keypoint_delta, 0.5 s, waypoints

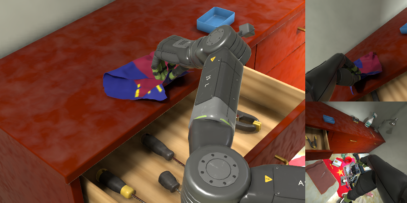R 553 470 768, 0 100 0, -4 0 100, 96, tips 15 -12 123, 21 106 124, 4 106 125, -13 107 122, -28 104 102. L 13 645 916, -24 93 29, 66 37 -65, 0, tips 13 -39 125, 22 -51 126, 4 -49 125, -12 -47 122, -28 -49 109. Camera 1466, -3 62 78, 100 5 0

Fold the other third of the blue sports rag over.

R500500499 L436474560569509442566524443t504483494i498511496m500503498r500499500l500500500
